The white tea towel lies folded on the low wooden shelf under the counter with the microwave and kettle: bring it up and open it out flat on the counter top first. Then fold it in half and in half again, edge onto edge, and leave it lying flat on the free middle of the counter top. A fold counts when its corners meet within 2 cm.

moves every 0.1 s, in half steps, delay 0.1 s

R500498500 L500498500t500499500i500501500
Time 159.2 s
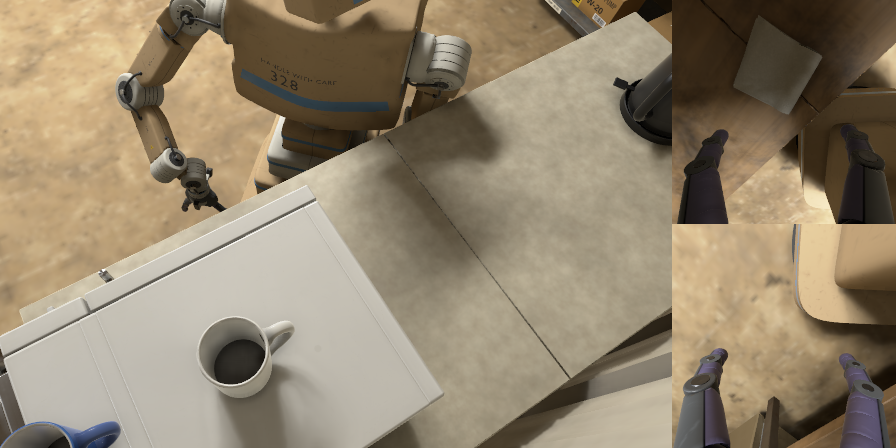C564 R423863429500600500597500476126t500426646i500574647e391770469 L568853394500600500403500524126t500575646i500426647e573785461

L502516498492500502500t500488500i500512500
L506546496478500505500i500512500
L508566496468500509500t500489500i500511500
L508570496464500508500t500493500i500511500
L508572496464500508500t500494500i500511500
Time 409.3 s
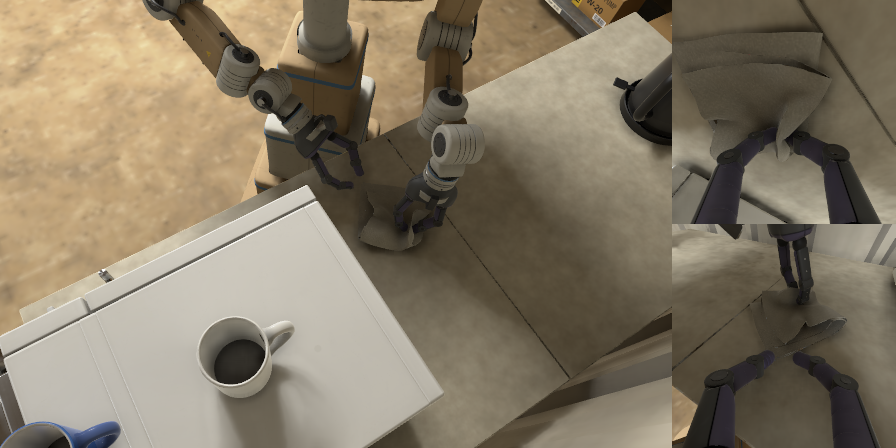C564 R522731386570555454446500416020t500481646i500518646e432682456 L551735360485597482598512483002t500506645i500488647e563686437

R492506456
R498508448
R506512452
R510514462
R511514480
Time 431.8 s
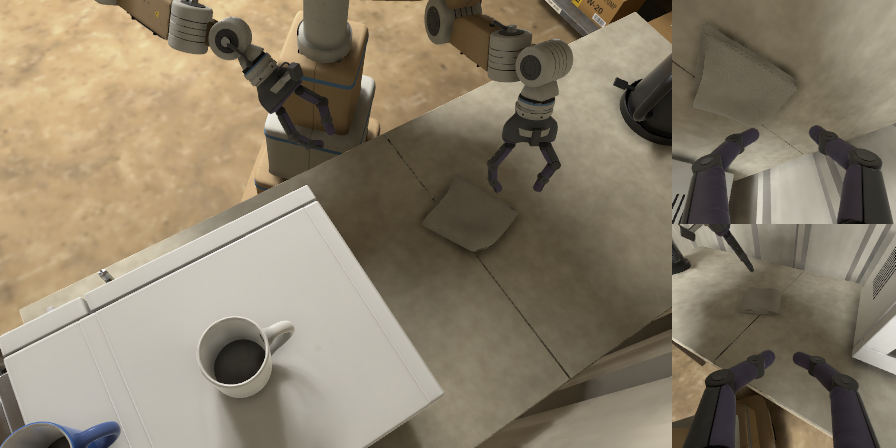C564 R506706393570555454446500416020t500482646i500518646e410676456 L599712372508589454600491500058t500538646i500463646e570689455

done
